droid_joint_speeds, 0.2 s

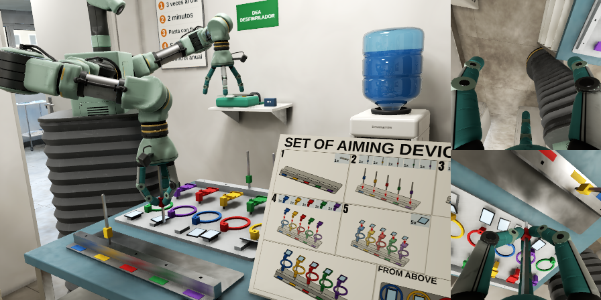R joints 67 105 -82 112 -117 88 22, 254 -578 108, 1 -1 -100, -76 65 -1, 11, tips 0 -12 145, 12 7 146, -13 7 146. L joints 110 23 -89 101 -109 116 -49, 448 63 307, 0 0 -100, 0 -100 0, 142, tips 0 82 147, 71 -41 147, -71 -41 147. Torso joints 425. Base. Camera 366 -1468 407, 5 98 -21, 100 -6 -6

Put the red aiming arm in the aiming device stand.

[0.04, 0.20, -0.22, -0.59, 0.31, -0.26, -0.73, 1.00, 0.000, 0.000, 0.000, 0.000, 0.000, 0.000, 0.000, 0.000, 0.000, 0.00, 0.00, 0.00, 0.00, 0.00, 0.00, 0.00, 0.00, 0.000, 0.000, 0.000, 0.000, 0.000, 0.000, 0.000, 0.000, 0.000, 0.002, 0.000, 0.000, 0.00]
